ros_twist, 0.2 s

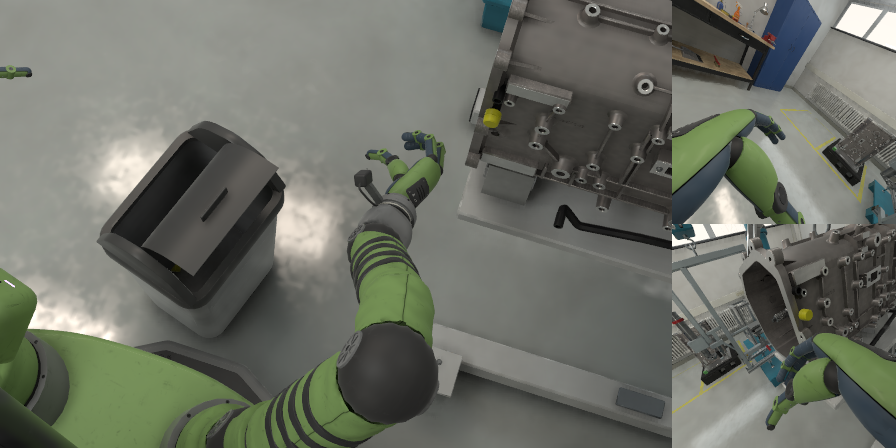R 572 -277 860, 60 49 -63, 66 -75 3, 45, tips 15 11 146, 23 71 144, 6 71 144. L 571 405 806, 79 -39 -47, -43 -90 2, 118, tips 15 27 141, 23 -110 144, 6 -110 144. Camera -130 -413 2358, 35 11 -93, 31 -95 0

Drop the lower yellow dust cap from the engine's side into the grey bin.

right_twist: {linear: {x: 0.008, y: -0.176, z: 0.096}, angular: {x: 0.20, y: -0.40, z: -0.53}}
right_gripper: {position: 0.045}
right_thumb: {thumb_x: 0.000, thumb_y: 0.000, thumb_z: 0.000}
right_index: {index_x: 0.000, index_y: 0.000, index_z: 0.000}
right_middle: {middle_x: 0.000, middle_y: 0.000, middle_z: 0.000}
left_twist: {linear: {x: 0.000, y: 0.000, z: 0.000}, angular: {x: 0.00, y: 0.00, z: 0.00}}
left_gripper: {position: 0.118}
left_thumb: {thumb_x: 0.000, thumb_y: 0.000, thumb_z: 0.000}
left_index: {index_x: 0.000, index_y: 0.000, index_z: 0.000}
left_middle: {middle_x: 0.000, middle_y: 0.000, middle_z: 0.000}
